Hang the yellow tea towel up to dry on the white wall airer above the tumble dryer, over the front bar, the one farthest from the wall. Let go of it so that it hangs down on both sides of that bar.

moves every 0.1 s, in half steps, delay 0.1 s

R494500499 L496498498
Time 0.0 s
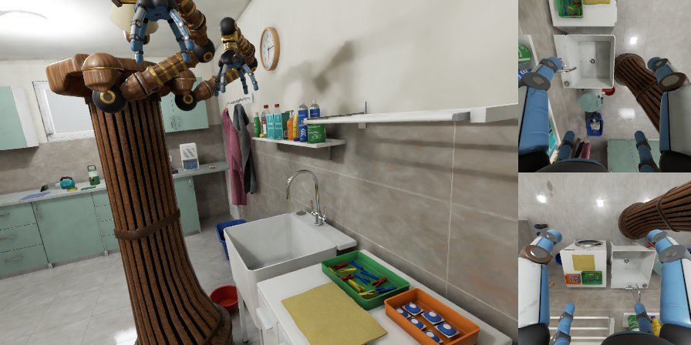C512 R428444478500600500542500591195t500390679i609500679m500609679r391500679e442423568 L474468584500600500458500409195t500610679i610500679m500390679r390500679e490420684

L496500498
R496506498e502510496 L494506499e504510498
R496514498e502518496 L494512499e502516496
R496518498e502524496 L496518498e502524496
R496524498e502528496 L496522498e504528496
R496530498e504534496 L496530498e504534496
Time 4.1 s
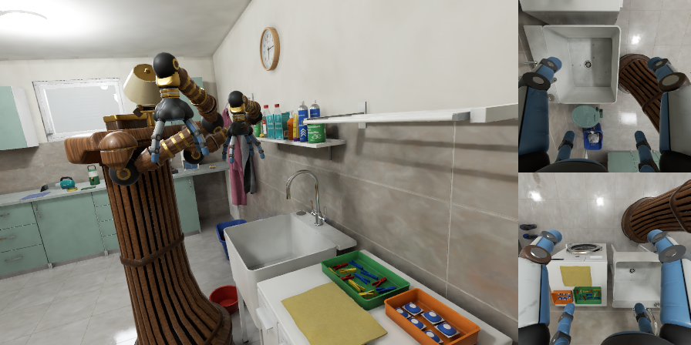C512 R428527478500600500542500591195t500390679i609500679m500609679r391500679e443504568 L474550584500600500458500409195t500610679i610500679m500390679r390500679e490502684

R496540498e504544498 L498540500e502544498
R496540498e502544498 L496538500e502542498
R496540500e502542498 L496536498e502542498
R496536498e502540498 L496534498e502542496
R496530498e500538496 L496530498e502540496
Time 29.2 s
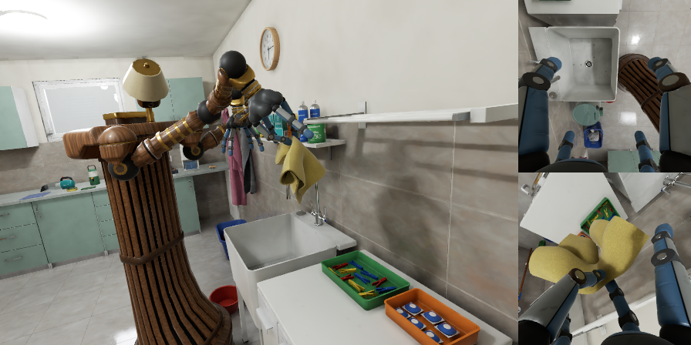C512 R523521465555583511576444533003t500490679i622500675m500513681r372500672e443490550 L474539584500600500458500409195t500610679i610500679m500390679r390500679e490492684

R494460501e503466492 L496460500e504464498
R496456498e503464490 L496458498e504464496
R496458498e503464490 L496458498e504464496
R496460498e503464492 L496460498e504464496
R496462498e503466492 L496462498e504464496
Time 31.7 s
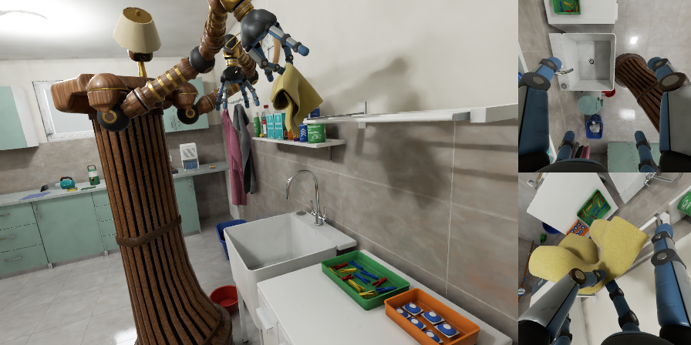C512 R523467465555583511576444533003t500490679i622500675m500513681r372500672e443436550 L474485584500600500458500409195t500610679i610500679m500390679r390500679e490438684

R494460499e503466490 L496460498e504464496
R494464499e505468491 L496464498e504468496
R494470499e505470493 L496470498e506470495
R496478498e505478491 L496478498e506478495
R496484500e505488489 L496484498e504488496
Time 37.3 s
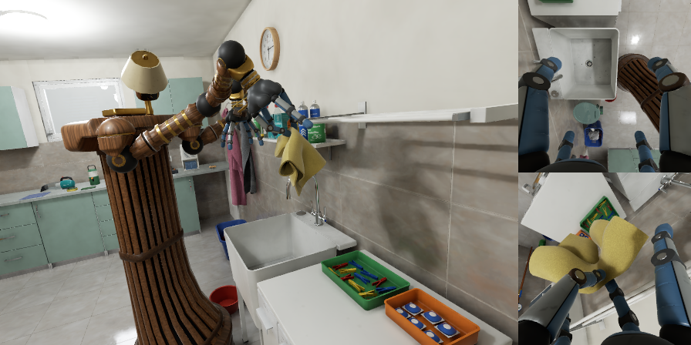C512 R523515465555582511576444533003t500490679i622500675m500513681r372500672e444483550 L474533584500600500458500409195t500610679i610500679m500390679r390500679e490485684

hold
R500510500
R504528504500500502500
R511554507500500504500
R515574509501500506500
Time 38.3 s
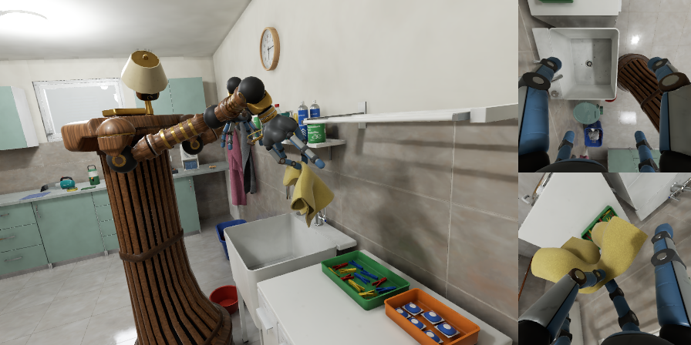C512 R531546469548587512581451533003t500489679i622500675m500512681r372500672e449497553 L474533584500600500458500409195t500610679i610500679m500390679r390500679e490485684

R521598512501500508500e505510487
R521596512501500506500e506514483
R521600512499500508500e508524483
R523598512499502508500e510524477
R521598510501502508500e509526471
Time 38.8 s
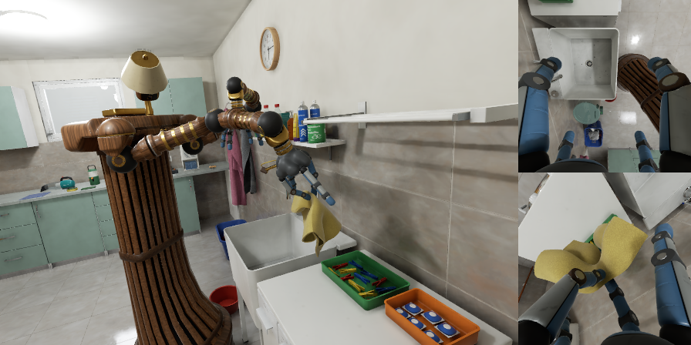C512 R538575473541590513584457533003t500489679i622500675m500512681r372500672e451502551 L474533584500600500458500409195t500610679i610500679m500390679r390500679e490485684

R519596510501500508500e511534469
R517596508499500506500e511538471
R513592507499502506500e511540469
R509588505499500506500e509540467
R504584502497500506500e509548473
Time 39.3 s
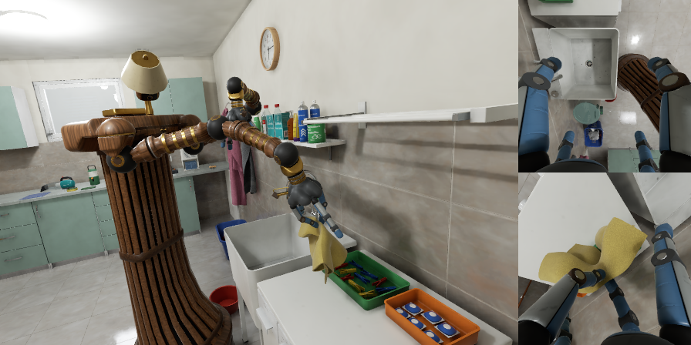C512 R544603476534593513588464532003t500489679i622500675m500512681r372500672e453509544 L474533584500600500458500409195t500610679i610500679m500390679r390500679e490485684

R500580500497500506500e508548475
R490570497497502506500e506544481
R479556494497502506500e506532481
R467544491495500509500e505524487
R458532486495500511500e503518490
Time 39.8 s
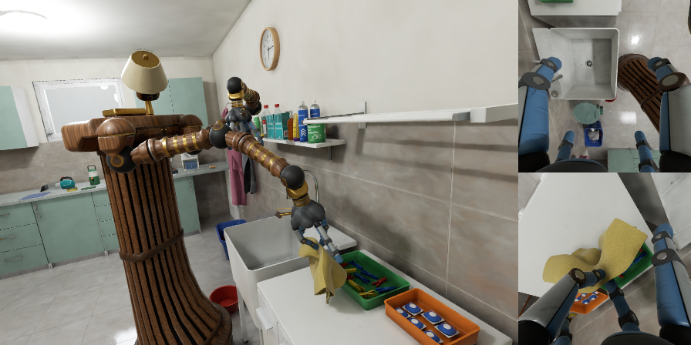C512 R542623475527596510590471532003t500489679i622500675m500512681r372500672e455518540 L474533584500600500458500409195t500610679i610500679m500390679r390500679e490485684

R454526485495500513500e501514490
R452524483495500513500e501512490
R450524481495500513500e501514492
R452524481495500513500e501514490
R452526483495500513500
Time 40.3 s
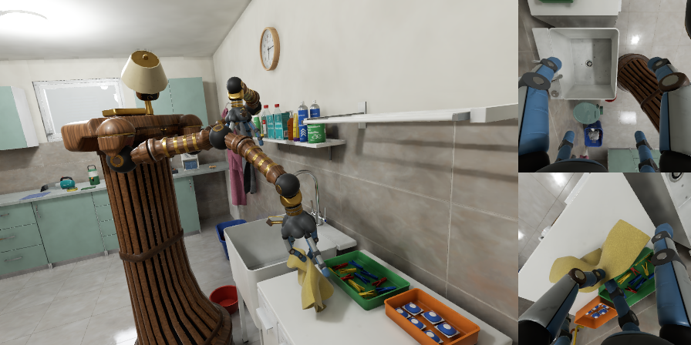C512 R529631470516599506593483534003t500489680i622500675m500512680r372500672e455519540 L474533584500600500458500409195t500610679i610500679m500390679r390500679e490485684

R452526483495500513500e503518488
R452524485497500510500e503514486
R452524483497500510500e501516490
R454524483495500513500e501516488
R460520486495500511500
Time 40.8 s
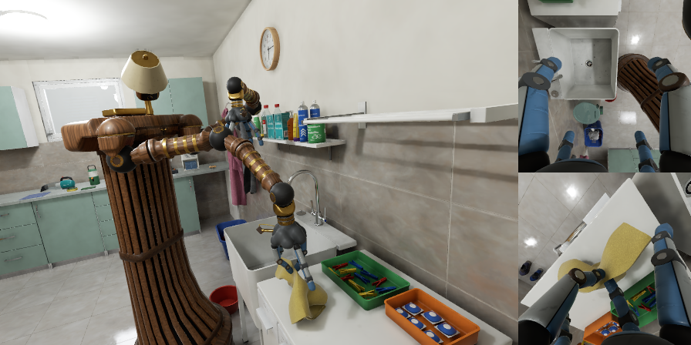C512 R516639466506600502594494534003t500488680i622500675m500511680r372500672e455521539 L474533584500600500458500409195t500610679i610500679m500390679r390500679e490485684

R471514491497500508500
R479508494
hold
hold
hold
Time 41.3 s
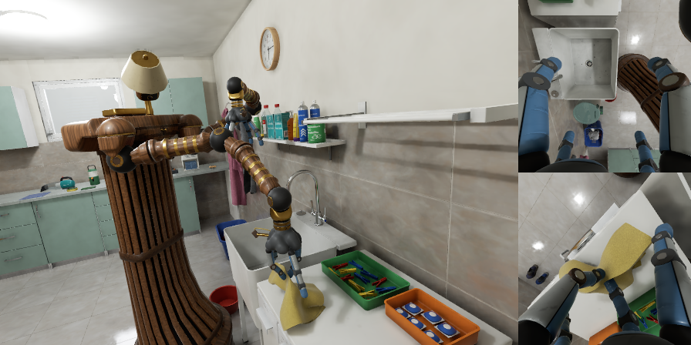C512 R511642464501600500594499534003t500488680i622500675m500511680r372500672e455522538 L474533584500600500458500409195t500610679i610500679m500390679r390500679e490485684

hold
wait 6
R498506500
R500516502
R502528502
R506534501
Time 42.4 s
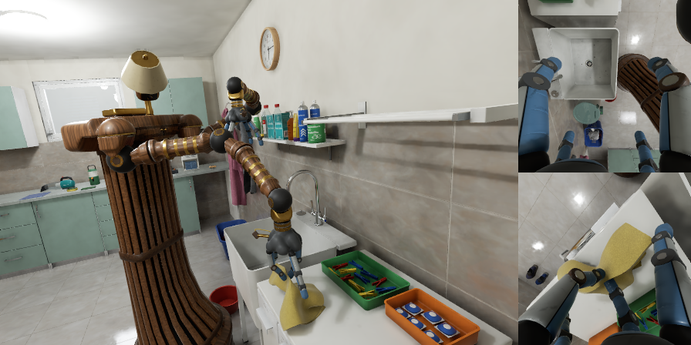C512 R511644464500600500594499534003t500488680i622500675m500511680r372500672e455524538 L474533584500600500458500409195t500610679i610500679m500390679r390500679e490485684

R508538503
R511536505500500500500
R511532505
R515526505
R517526506
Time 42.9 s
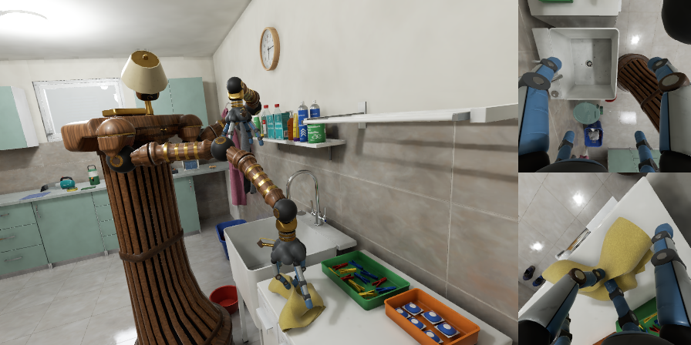C512 R514654465500600500594500534003t500488680i622500675m500511680r372500672e456533536 L474533584500600500458500409195t500610679i610500679m500390679r390500679e490485684

R517526508
R517526506
R519524506
R517526506
R515524507
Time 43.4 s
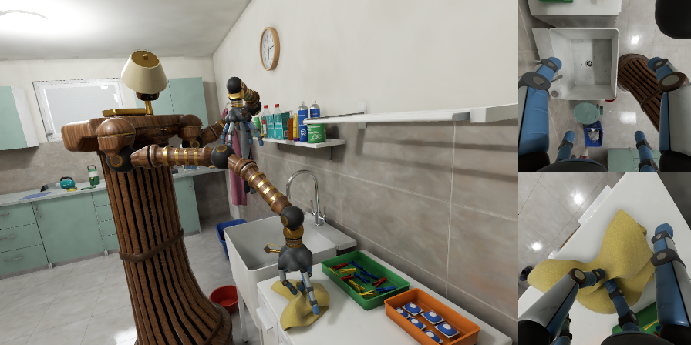C512 R520662467500600500594500534003t500488680i622500675m500511680r372500672e455541533 L474533584500600500458500409195t500610679i610500679m500390679r390500679e490485684

R511518505
R508512503
hold
hold
R498508502
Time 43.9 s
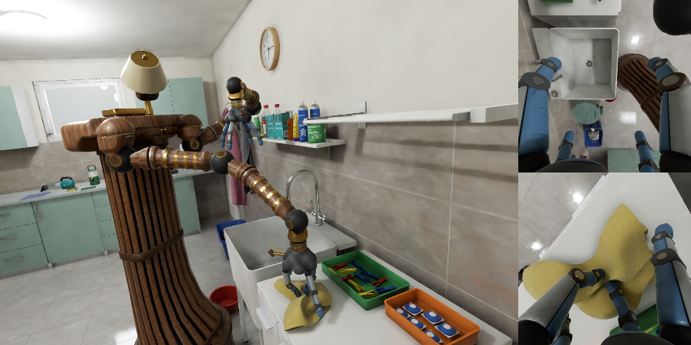C512 R523665468500600500594500534003t500488680i622500675m500511680r372500672e455546530 L474533584500600500458500409195t500610679i610500679m500390679r390500679e490485684

hold
hold
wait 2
Rt500529479i506500497m500458467
Rt500517487i514500491m500473479r495500496
Rt500492496i518500487m500504494r490500493
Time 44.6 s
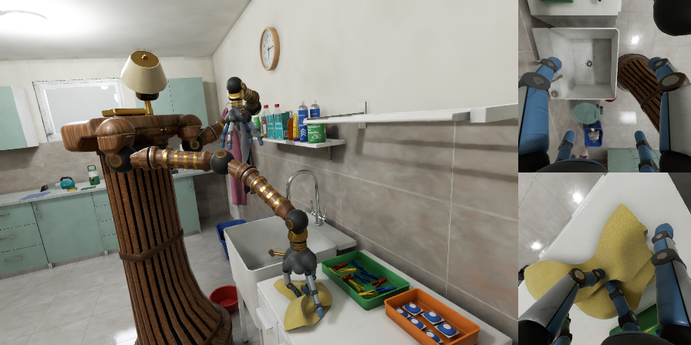C512 R523665468500600500594500534003t500488680i623500675m500511680r372500672e455546530 L474533584500600500458500409195t500610679i610500679m500390679r390500679e490485684

Rt500475500i512500491m500529501r483500486
Rt500477500m500530500r483500486
Rt500474501i505500496m500529501r489500491
Rt500490500m500520500
R496496500t500497500m500513500
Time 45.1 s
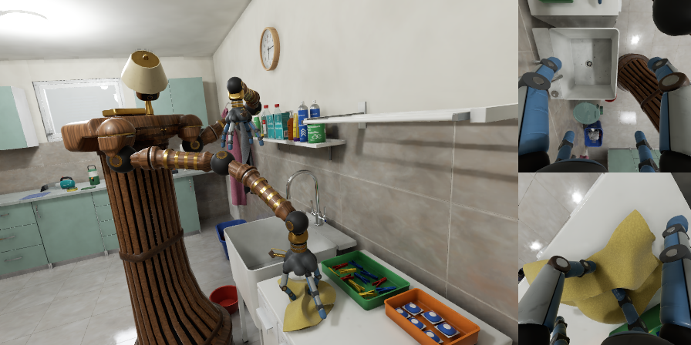C512 R524667468500600500594500534055t500462678i636500666m500537678r359500662e455546530 L474533584500600500458500409195t500610679i610500679m500390679r390500679e490485684

Rt500503501i505500496r497500497
Ri505500496m500503501
Ri505500496m500500501
Ri505500496m500498501r497500497
Rm500496501
